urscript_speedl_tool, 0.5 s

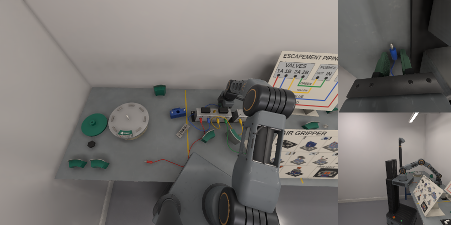R 347 719 460, 0 100 -1, -2 -1 -100, 28. Base. Head 35 60. Camera 734, 0 87 50, 100 0 0

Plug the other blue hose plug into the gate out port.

speedl(in_tool([-0.002, 0.000, 0.006, 0.01, 0.01, 0.00]), a=5)
rq_move(195)
set_base([0.000, 0.000, 0.000])
set_head([0.00, 0.00])
